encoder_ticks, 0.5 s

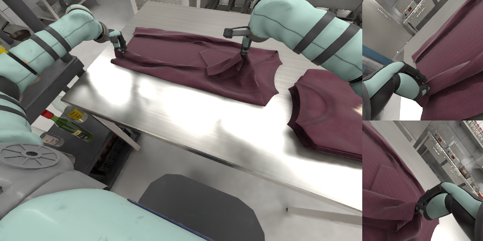R joints 91 28 -62 78 76 -95 91, 632 15 96, 0 0 -100, 99 10 0, 0, tips 14 39 101, 18 48 105, 4 44 103. L joints 37 79 -23 87 82 -65 47, 578 498 38, 1 0 -100, -98 -21 -1, 0, tips 15 -37 101, 19 -49 105, 3 -49 105. Torso joints 178. Base. Head 22 52. Camera 168 30 454, 39 23 -89, 37 -93 -8
3078,2363,1346,2938,2908,969,3079,0,14,39,101,18,48,105,4,44,103,2467,2952,1783,3038,2975,1309,2585,0,15,-37,101,19,-49,105,3,-49,105,178,0,0,2048,2298,2640

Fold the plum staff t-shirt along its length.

3071,2283,1353,2718,2891,1088,2898,0,17,63,87,16,27,94,4,37,99,2533,2912,1750,2969,3015,1241,2556,0,17,-61,87,16,-28,94,4,-38,100,178,0,0,2048,2298,2640
